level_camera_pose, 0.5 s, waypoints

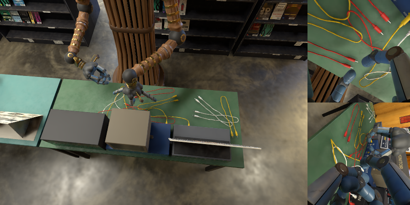R -358 1113 683, 83 40 -39, -17 -49 -86, 0, tips 0 17 152, 17 1 179, 0 -24 111, -17 0 179. L -165 1160 569, -2 100 2, -19 1 -98, 26, tips 0 22 163, 146 0 158, 0 -23 163, -145 0 158. Base. Camera 2061, -2 91 41, 100 3 0
R410778421583540461483451414000t500500500i500500500m500500500r500500500 L459790392498600502481501402026t500500500i500500500m500500500r500500500 B500500500

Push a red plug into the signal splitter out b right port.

R411778421t500502500m500498502 L459790392500600500476500403026
